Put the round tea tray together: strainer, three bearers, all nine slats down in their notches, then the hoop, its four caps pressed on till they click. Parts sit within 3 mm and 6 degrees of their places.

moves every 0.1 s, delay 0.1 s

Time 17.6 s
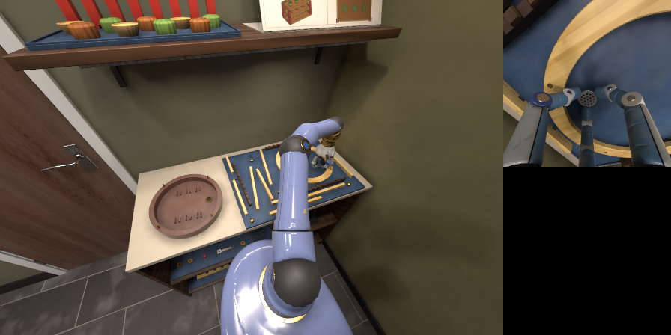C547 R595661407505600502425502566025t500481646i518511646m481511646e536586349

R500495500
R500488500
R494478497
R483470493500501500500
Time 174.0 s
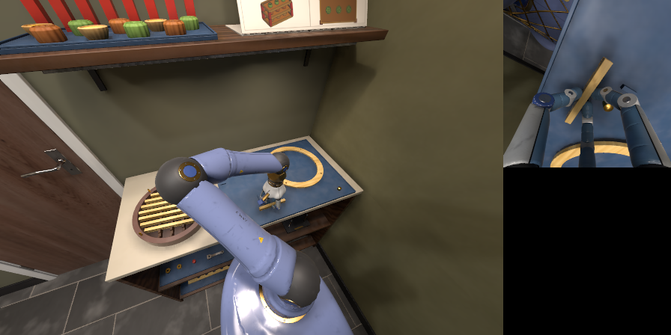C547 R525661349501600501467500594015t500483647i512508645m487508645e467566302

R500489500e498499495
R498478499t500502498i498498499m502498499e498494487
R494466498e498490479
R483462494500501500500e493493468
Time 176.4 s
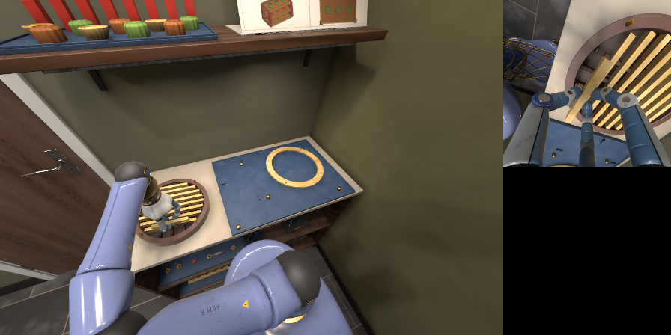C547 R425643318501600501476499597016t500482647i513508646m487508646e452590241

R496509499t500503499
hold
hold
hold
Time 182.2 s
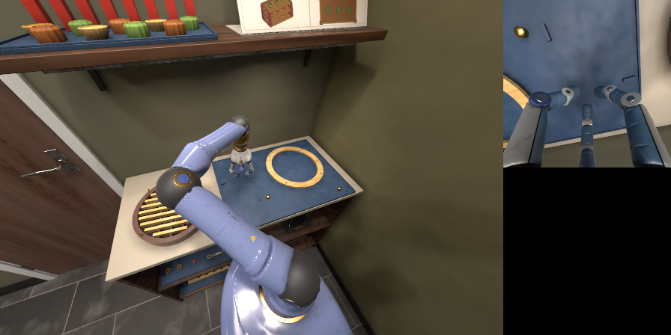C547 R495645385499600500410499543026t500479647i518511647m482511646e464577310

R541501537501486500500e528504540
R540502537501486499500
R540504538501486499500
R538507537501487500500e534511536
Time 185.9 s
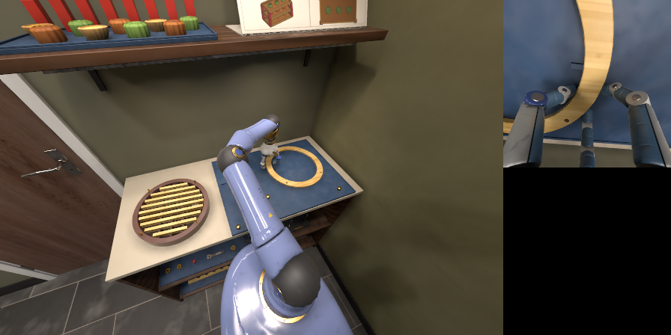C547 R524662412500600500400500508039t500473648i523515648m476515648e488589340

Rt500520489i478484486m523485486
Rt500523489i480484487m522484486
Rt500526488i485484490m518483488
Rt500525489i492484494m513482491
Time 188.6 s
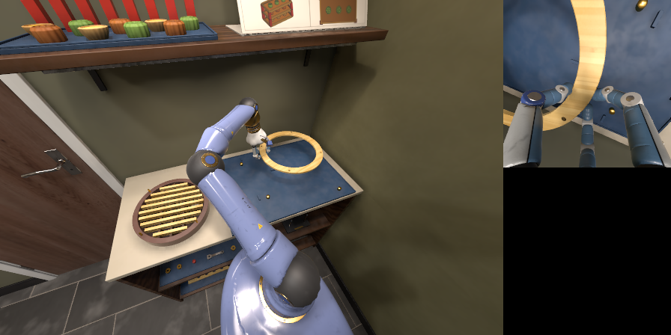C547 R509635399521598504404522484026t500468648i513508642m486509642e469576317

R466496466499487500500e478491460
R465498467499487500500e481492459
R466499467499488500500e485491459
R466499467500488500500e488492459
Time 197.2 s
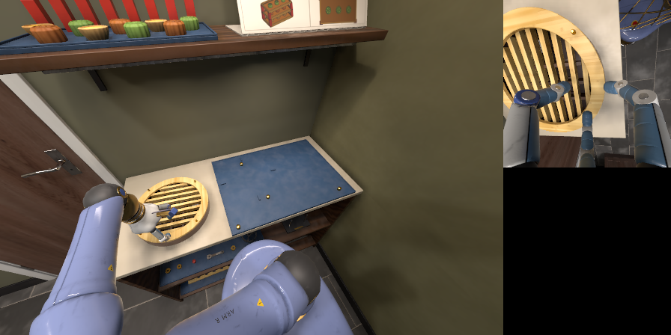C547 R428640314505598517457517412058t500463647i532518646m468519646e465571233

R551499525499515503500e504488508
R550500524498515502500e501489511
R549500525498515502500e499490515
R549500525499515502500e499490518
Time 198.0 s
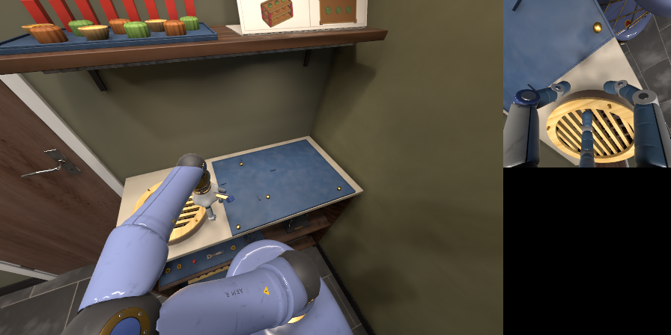C547 R469640334502600510422507437058t500463647i532518646m468519646e466561249

R549500523498515501500e498492535
R549500523498515501500e500491538
R550499523498515501500e502492541
R550498524498516501500e503492544
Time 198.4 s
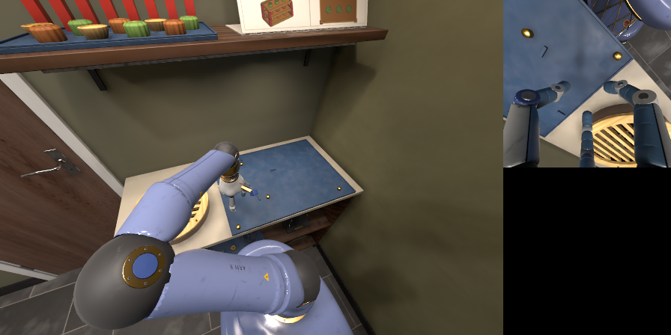C547 R490640343501600506410503456058t500463647i532518646m468519646e466557265

R550499524498516501500e506494546
R549500524498515501500e509496548
R549502524498515500500e511499549
R544511521498515500500e510503548
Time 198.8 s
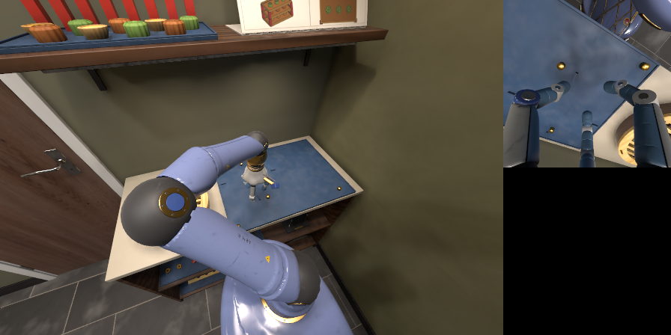C547 R510640353500600502403500476058t500463647i532518646m468519646e470555285

R535525517499515500500e507509546
R523532511499512500500e503513538
R511531505500507500500e500512525
R503522501e498509512
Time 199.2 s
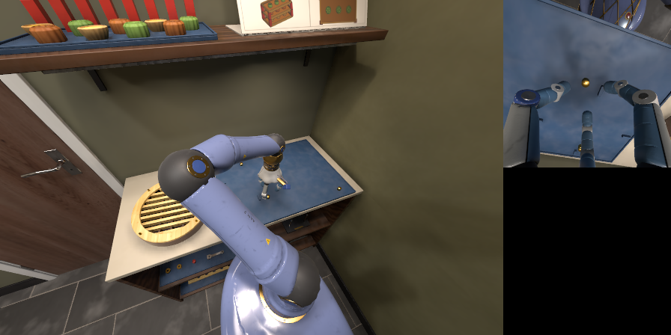C547 R521652358499600500400499493058t500463647i532518646m468519646e473559301

R501511500e498504504
R500503500500500500500
hold
hold
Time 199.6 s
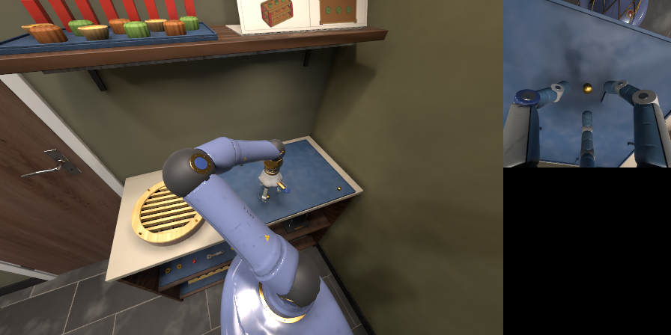C547 R521655358499600500400499493058t500463647i532518646m468519646e472560303

hold
Rt500506500i495497500m504497500
Rt500512500i490495500m509494500
Rt500513500i490494500m510494500
Rt500506500i491495500m509495500
Rt500505500i496497500m504498500
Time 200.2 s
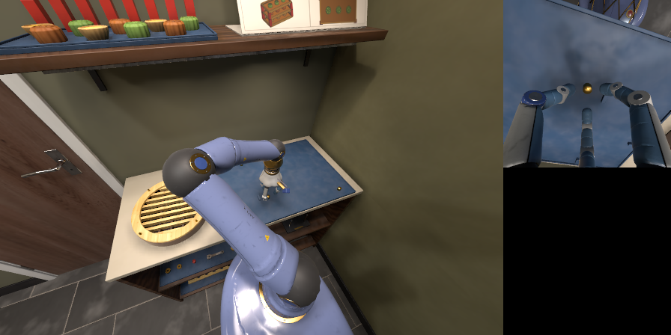C547 R521655358499600500400499493037t500475647i523513647m477513647e472560303

Rt500503499i498499499m502499499
Rt500509497i492496497m508495497
Rt500502499i498499499m502499499
R500504500t500504499i494497498m506497498
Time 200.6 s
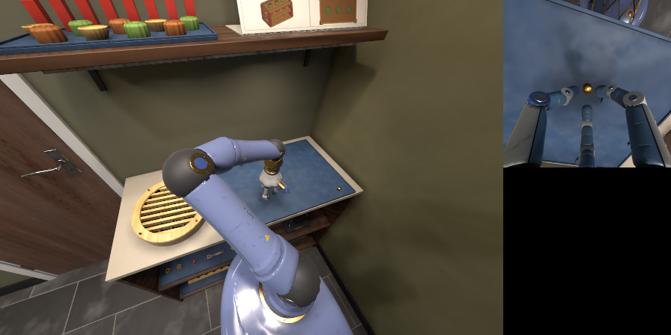C547 R521655358499600500400499493023t500481645i517510645m483510645e472560303

R500511501t500496502i503501502m498501502
R500515501t500497501
R500514500m497502502
R500509499
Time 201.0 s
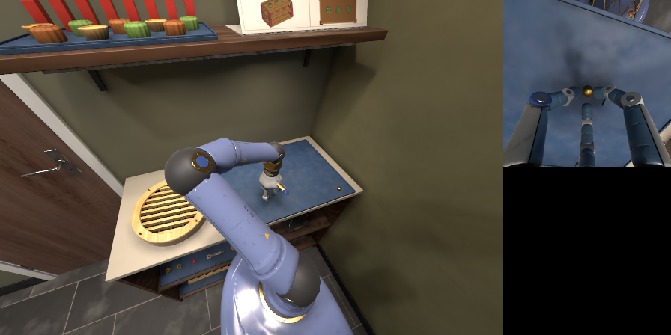C547 R521659359499600500400499493026t500479646i518510646m482510646e472562305

R500505500
hold
hold
hold
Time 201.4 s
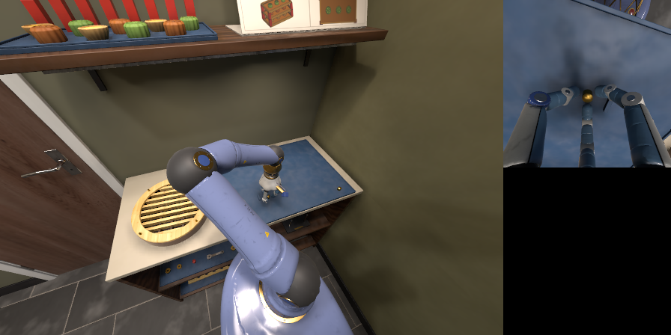C547 R521661359499600500400499493027t500478646i519511647m481511647e472562306

hold
Rt500504500i495498500m505497500
hold
Rt500504500i495497500m505497500
Rt500504501i495497500m505497500
Rt500504501i495497500m505497500
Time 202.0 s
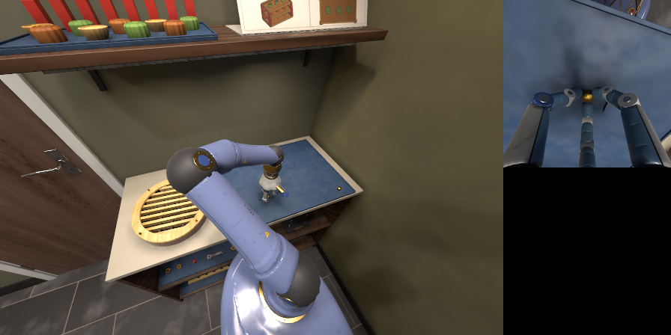C547 R521661359499600500400499493016t500483647i514508647m487508647e472562306

Rt500505500i495497500m505497500
Rt500503498i496498497m504498497
Rt500507496i491495494m509495494
Rt500510494i486492491m514492491
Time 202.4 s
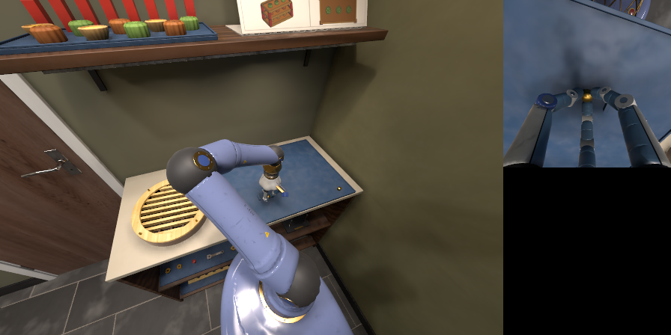C547 R521661359499600500400499493013t500485647i513507647m488507647e472562306

Rt500511494i485492491m515492491
Ri486492492m514492492
Rt500510495
hold
hold
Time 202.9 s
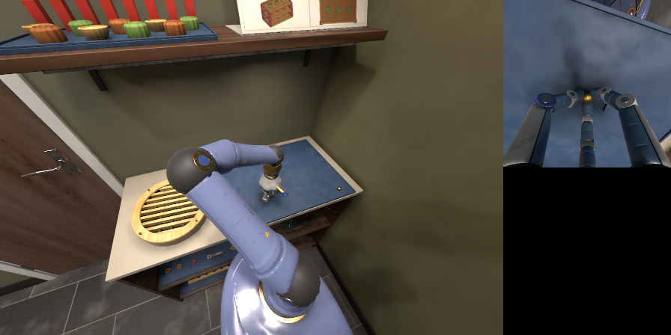C547 R521661359499600500400499493011t500486646i512507646m489507646e472562306

R500493500
R499485500e498497492
R495474500e497495485
R489466502e496492480
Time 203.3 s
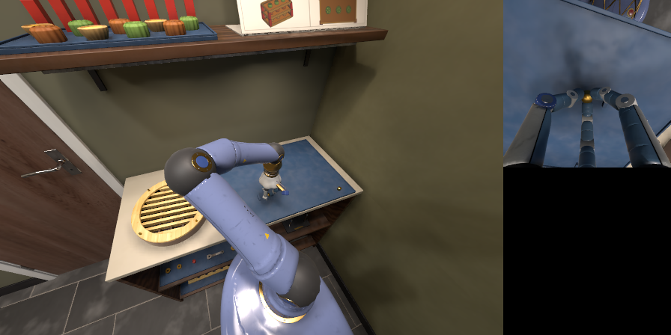C547 R520655359499600500400499493011t500486646i512507646m489507646e472561302

R477465505
R465468508
R456476509e488503478
R452483508e486508482
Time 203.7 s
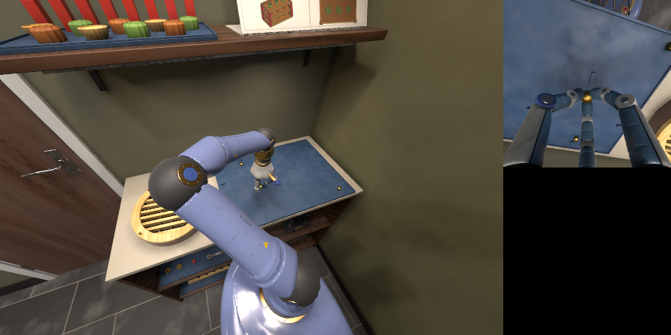C547 R508642361499600500400499493011t500486646i512507646m489507646e468559293

R449490508e486510486
R447495509e487510489
R446498509e488512492
R447499510e489513495
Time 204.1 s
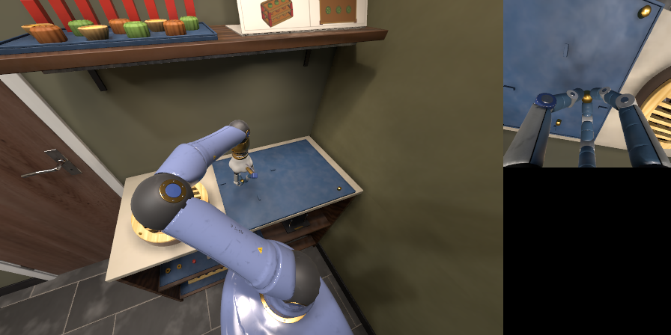C547 R486639365500600500400500493011t500486646i512507646m489507646e463564288

R448500510e490513498
R448500510e490513500
R447501509e491513502
R448502509e492514505
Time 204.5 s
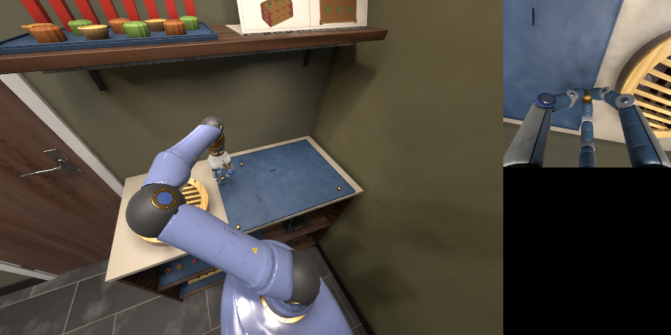C547 R465639369500600500400500493011t500486646i512507646m489507646e458570288

R447503509e493515508
R448503509e493516510
R449504509e494517512
R453507509e495518514
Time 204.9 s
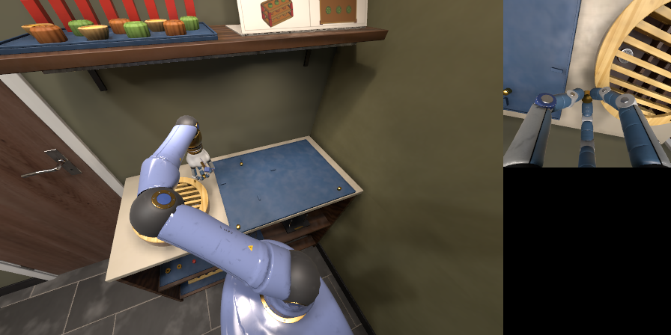C547 R443640372500600500400500493011t500486646i512507646m489507646e455577292

R467512507
R483516504
R494512502
R498506500i485493492m514492492
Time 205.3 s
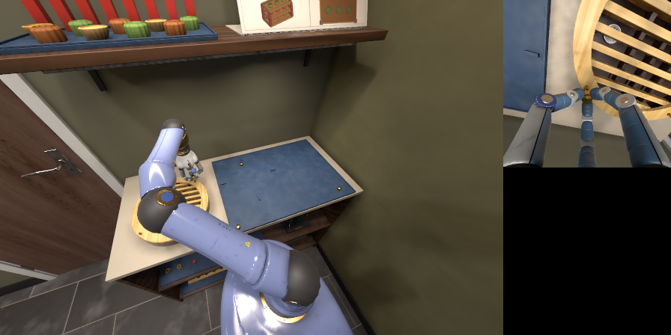C547 R434646374500600500400500493011t500486646i512507646m489507646e454582295

R500501500
hold
hold
hold
R502503500
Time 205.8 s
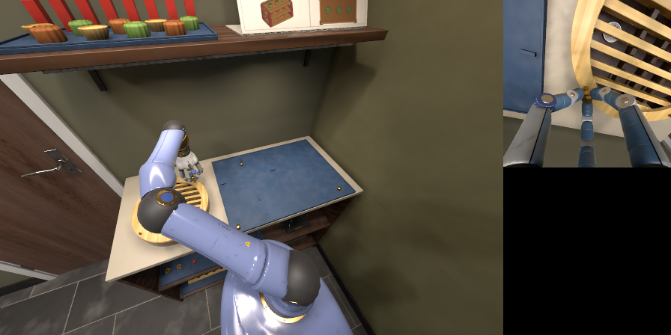C547 R434646374499600500400499493011t500486646i512507646m489507646e454582295

R503506501
R503507501
R502507501
R500505500
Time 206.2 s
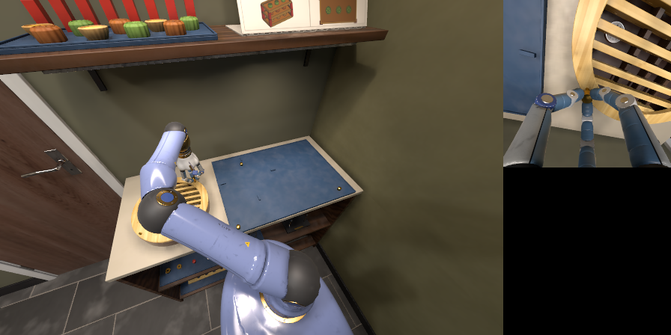C547 R435648375499600500400499493011t500486646i512507646m489507646e454583295

R499504500
R500503500
hold
hold
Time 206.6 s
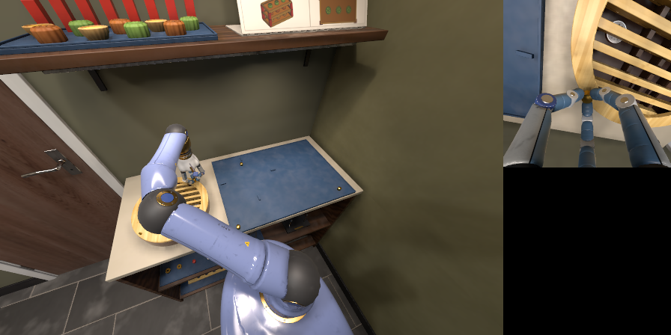C547 R435650375499600500400499493011t500486646i512507646m489507646e453583295

hold
hold
R500503500t500515492i479489486m521488486
R500506501t500520489i473486481m527485480
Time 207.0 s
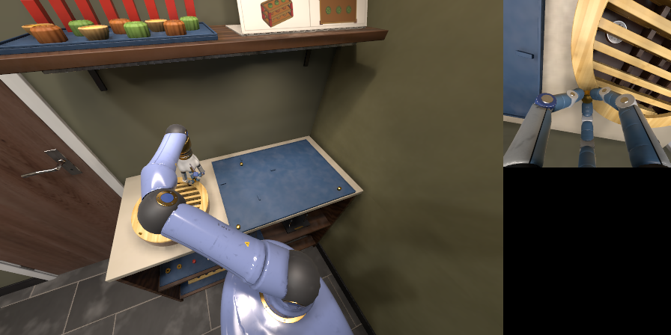C547 R435650375499600500400499493011t500486646i511507646m489507646e453583295

R500507501t500520488i473486480m527484479
R500506501
R500506500t500519489
R500507501i473486481m527484480
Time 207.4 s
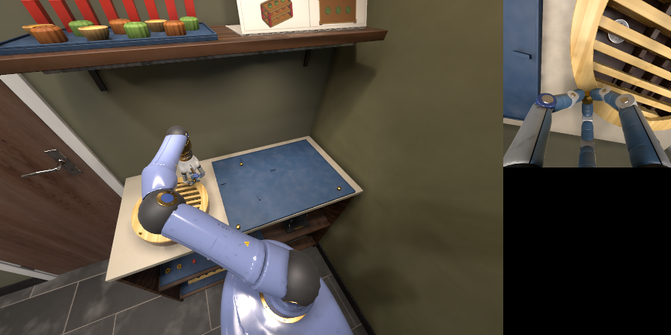C547 R435652375499600500400499493009t500488645i511507646m489507646e453584296

R500507501
R500507501500501499500
R500505501t500519489i474485481
R500504501500500500500
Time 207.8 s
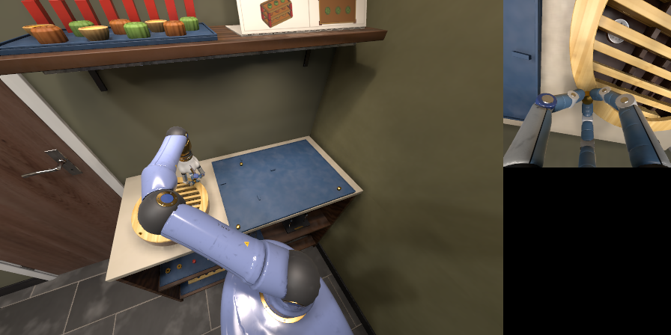C547 R435652375500600501400500494009t500488645i511506646m489507646e453584296

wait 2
Rt500517490i476487483m524486483
R500503501t500513494i481490489m518489489
R500502501t500509496i485492492m514491492
R500500501t500507497i488494494m512492494
R500499500t500506497i490495495m510494495e498503499
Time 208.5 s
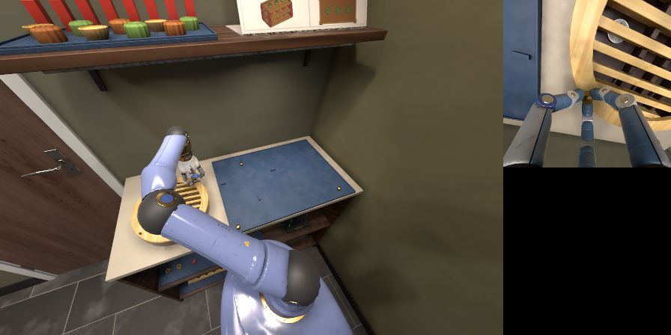C547 R435652375499600501400499494010t500487646i512506646m489507646e453584295

R500499500t500505498i491496496m508495496
R500498500t500504498i492496496
Ri493497497m507496496
R501498501t500504498i494497497m506496496
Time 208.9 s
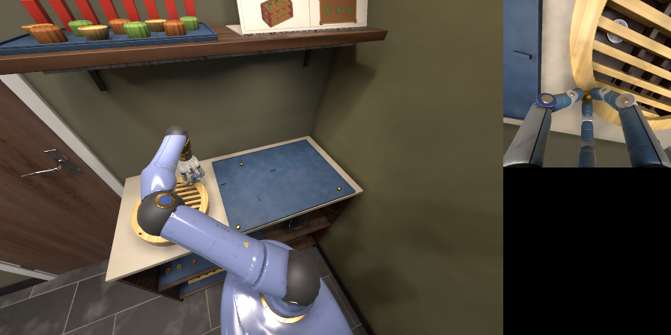C547 R435651375499600500400499494013t500486646i513507647m488507647e453584295

hold
Rt500503499m506496497
Ri494497497
Rm505497497
hold
Rt500502499i496498498m504497498
Rt500501500i498499500m501499500
Rt500499500i501500500m499500500
R500499500t500498500i501500500m499500500
Ri501501499m498501499
Rt500497500i502501499m498501500
Rt500494500i505503499m494503500
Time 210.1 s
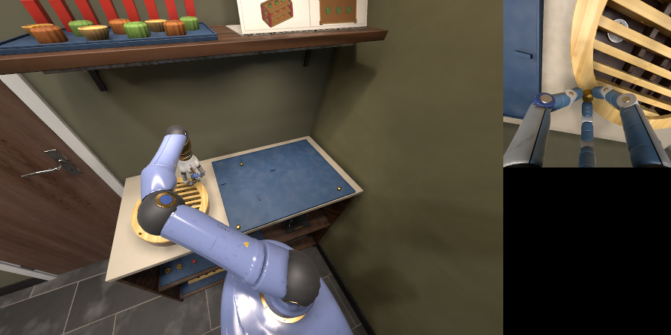C547 R435651375499600501400499494017t500483647i515508647m486508647e453584295

Rt500495500i504503500m495503500
Ri503502500
hold
R500498500
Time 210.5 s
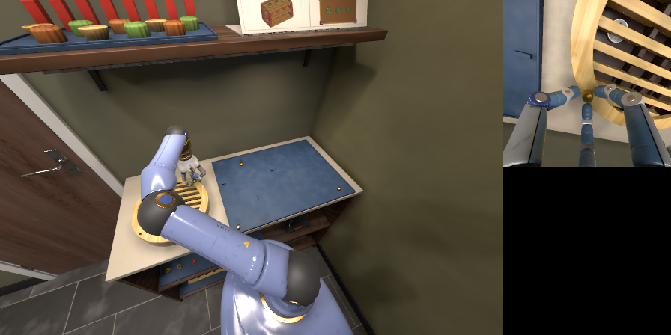C547 R435651375499600501400499494028t500478647i519511647m481511647e453584295

R501491500
R504482502
R515478511
R529480521
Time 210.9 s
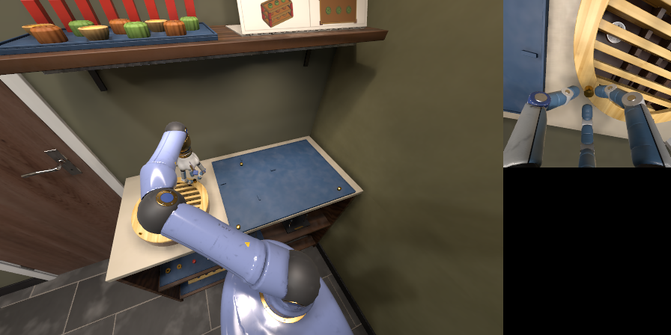C547 R437645376499600501400499494028t500478647i519511647m481511647e455581296

R540486528e512495523
R545491531e513499526
R546495532e515499529
R546496532e518499530
